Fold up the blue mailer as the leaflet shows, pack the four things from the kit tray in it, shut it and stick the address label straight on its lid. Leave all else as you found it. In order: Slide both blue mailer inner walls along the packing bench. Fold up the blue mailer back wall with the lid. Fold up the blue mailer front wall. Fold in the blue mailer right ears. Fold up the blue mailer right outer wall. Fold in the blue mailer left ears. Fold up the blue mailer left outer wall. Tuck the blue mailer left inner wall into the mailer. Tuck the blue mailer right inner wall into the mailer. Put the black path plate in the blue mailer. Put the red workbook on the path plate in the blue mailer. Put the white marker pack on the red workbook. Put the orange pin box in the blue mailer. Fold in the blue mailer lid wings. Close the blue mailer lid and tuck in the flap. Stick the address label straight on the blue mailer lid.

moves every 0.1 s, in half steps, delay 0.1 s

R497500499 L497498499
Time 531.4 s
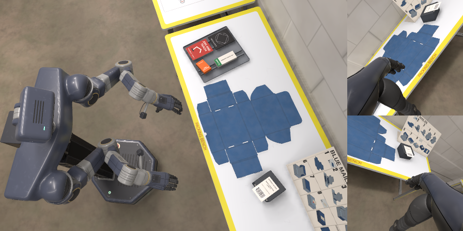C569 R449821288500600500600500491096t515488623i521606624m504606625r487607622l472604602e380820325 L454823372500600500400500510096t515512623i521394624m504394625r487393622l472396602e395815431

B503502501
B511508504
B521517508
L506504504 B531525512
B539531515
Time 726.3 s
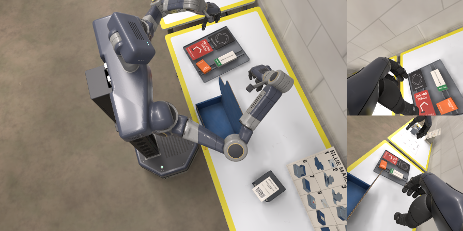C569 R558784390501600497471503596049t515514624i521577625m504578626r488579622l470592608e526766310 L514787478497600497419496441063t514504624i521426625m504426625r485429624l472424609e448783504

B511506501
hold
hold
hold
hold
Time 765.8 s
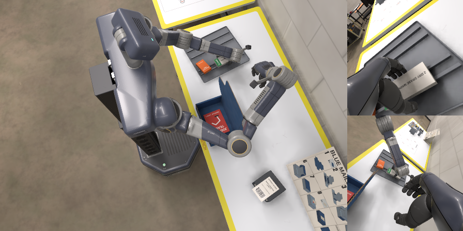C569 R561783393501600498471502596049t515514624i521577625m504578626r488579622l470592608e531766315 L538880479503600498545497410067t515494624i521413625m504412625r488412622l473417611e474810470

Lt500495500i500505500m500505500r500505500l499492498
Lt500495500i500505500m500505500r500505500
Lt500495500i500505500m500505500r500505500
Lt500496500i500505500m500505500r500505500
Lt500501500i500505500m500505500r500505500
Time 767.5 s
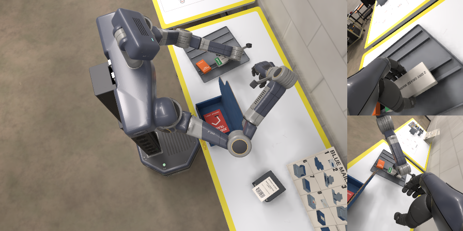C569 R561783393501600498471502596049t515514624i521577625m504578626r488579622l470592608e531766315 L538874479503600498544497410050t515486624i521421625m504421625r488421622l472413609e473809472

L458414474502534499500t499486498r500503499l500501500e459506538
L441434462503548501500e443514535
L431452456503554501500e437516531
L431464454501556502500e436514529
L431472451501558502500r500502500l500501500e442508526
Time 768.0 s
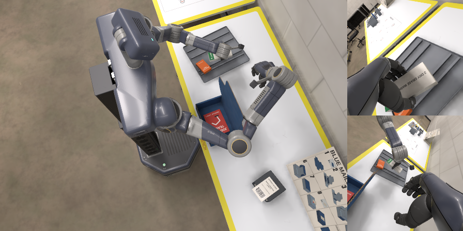C569 R561783393501600498471502596049t515514624i521577625m504578626r488579622l470592608e531766315 L524852469503600499505499400050t515486624i521421625m504421625r488421622l472415609e457812484

L435474450501558502500e446500527
L441480449501556502500e455492527
L448490443501556502500e467488528
L455498440501556502500i500508499l500501500e477484527
L458504438499556503500e486478527
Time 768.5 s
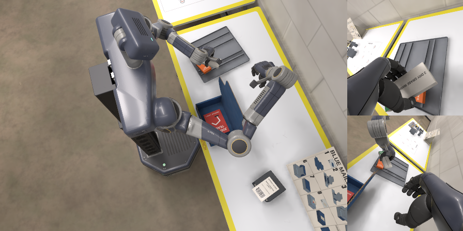C569 R561783393501600498471502596049t515514624i521577625m504578625r488579622l470592608e531766315 L508848455502600499452500412050t515486624i521421625m504421625r487421622l472416609e445810492

L463510434498556501500e496476524
L466514430498556501500e508478521
L469514424499556503500e521482512
L476514416499554503500e534490497
L491514404498544501500e548514470
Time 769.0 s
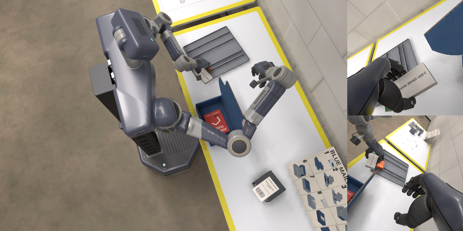C569 R561783393501600498471502596049t515514624i521577625m504578626r488579622l470592608e531766315 L499850437500600498416499446050t515486624i521421625m504421625r487421622l472417609e447805496

L507512396498530501500e554536442
L524506395498516501500e552548416
L535504398e548548403
L537504399e546538399
L538504401e552522401
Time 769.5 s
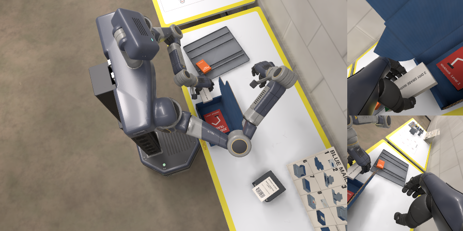C569 R561783393501600498471502596049t515514624i521577625m504578626r488579622l470592608e531766315 L502853409498600498405497469050t515486624i521421625m504421625r487421622l472417609e461815478

L538504401499500498500e556504406
L540502400e558490409
L540502400e558478409
L537500408e551474417
L524498444
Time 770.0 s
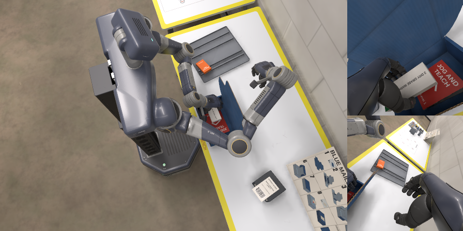C569 R561783393501600498471502596049t515514624i521577625m504578626r488579622l470592608e531766315 L513855381497600498405497469050t515486624i521421625m504421625r487421622l472417609e476815450

L509496482
hold
hold
hold
hold
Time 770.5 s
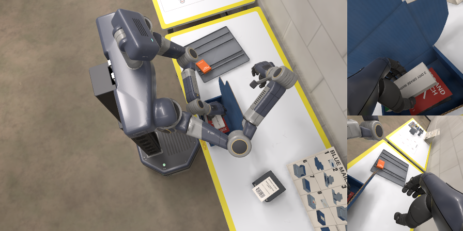C569 R561783393501600498471502596049t515514624i521577625m504578625r488579622l470592608e531766315 L516855374498600498405498469050t515486624i521421625m504421625r487421622l472417609e480813443

L504524504
L510550506
L507558505
L501558502
L496560502e488508499
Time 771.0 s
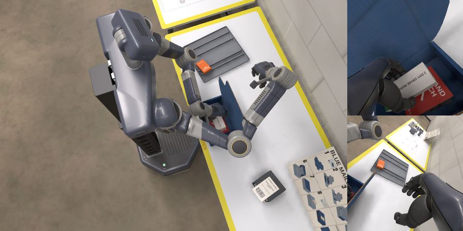C569 R561783392501600498471502596049t515514624i521577625m504578626r488579622l470592608e531766315 L518864374498600498405497469050t515486624i521421625m504421625r487421622l472417609e477815444

L496558502e490506498
L498548501e492506497
L498534501
L498516501
hold
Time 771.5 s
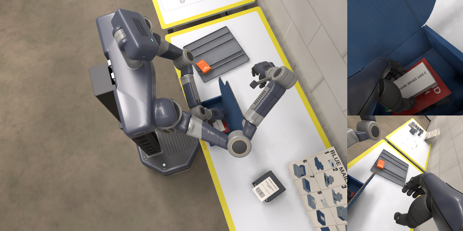C569 R561783392501600498471502596049t515514624i521577625m504578626r488579622l470592608e531766315 L518879374498600498405498469050t515486624i521421625m504421625r487421622l472417609e475817443

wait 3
L498500501t499493500i500504500m500503500r501501500
Lt501500500i500501500m500501500r500501500
Lt500501500i500498500m500498500r500498500l500498500
Lt500502500i500497500m500497500r500497500l500497500
Lt500503500i500496500m500495500r500495500l500496500
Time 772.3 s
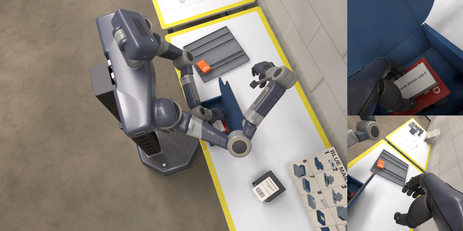C569 R561783393501600498471502596049t515514624i521577625m504578626r488579622l470592608e531766315 L518879374498600498405498469053t515488624i521420625m504420625r488420622l472415609e474817443

Lt500507500i500493500m500491500r500491500l500494499
Lt500508500i500492500m500489500r500491500l500495499
Lt500505500i500494500m500490500
Lm500493500
Ll500499500
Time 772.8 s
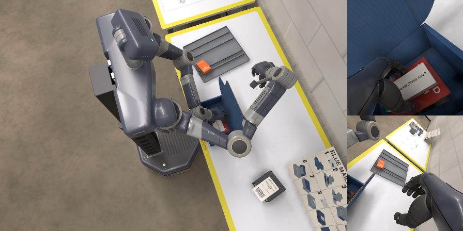C569 R561783393501600498471502596049t515514624i521577625m504578626r488579622l470592608e531766315 L518879374498600498405498469072t515496624i521410625m504408625r488409622l472409608e474817443

hold
hold
L496446500t500504500i500496500m500496500r500496500l501497499
L493396504
L483390524m501500500l500497499e515486526
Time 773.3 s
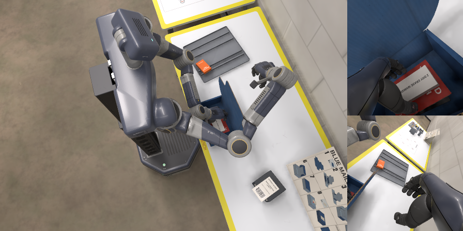C569 R561783392501600498471502596049t515514624i521577625m504578626r488579622l470592608e531766315 L518868374499600497405498469079t515500624i521407625m504403625r488406622l473406607e476816444

L470406548m500503500e503492543
L460442578i500499500e475508566
L453476603e445520587
L453490612503500501500e431516596
L452494611e432502598
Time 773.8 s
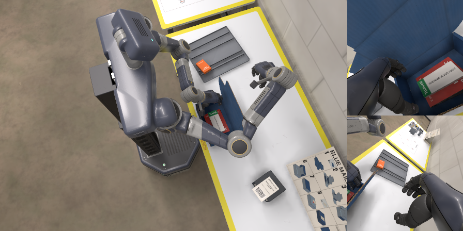C569 R561783393501600498471502596049t515514624i521577625m504578626r488579622l470592608e531766315 L509854393499600497405498469080t515501624i521406625m504406625r488405622l472404607e470818459

L452494611e436484605
L453494612e441462611
L456498615503496501500e442442613
L463502619503492501500e437428607
L482514618503486501500
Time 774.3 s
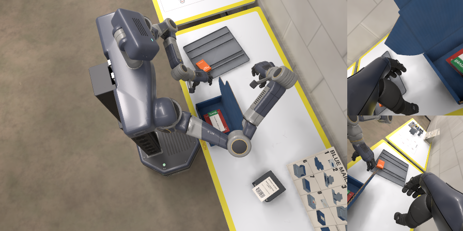C569 R561783393501600498471502596049t515514624i521577625m504578626r488579622l470592608e531766315 L498853424500600498405499467080t515501624i521406625m504406625r488405622l472404607e453810489

L504526616500478500500
L516534615497478499500
L520538613497482499500e437446540
L519542611495482498500e448450530
L518540605493484499500
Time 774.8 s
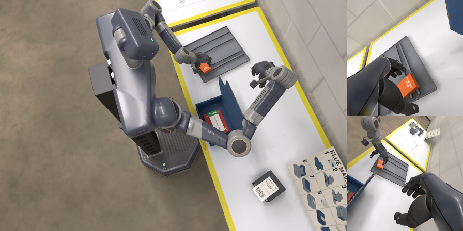C569 R561783393501600498471502596049t515514624i521577625m504578626r488579622l470592608e531766315 L501862457501600496413499451080t515501624i521406625m504406625r488405622l472404607e434793507

L511524568
L503506523499498498500
hold
hold
hold
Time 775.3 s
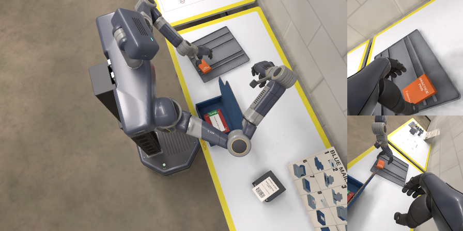C569 R561783393501600498471502596049t515514624i521577625m504578625r488579622l470592608e531766315 L503866469501600493416498446080t515501624i521406625m504406625r488405622l472404607e427787510

hold
hold
L498500496
hold
hold
hold
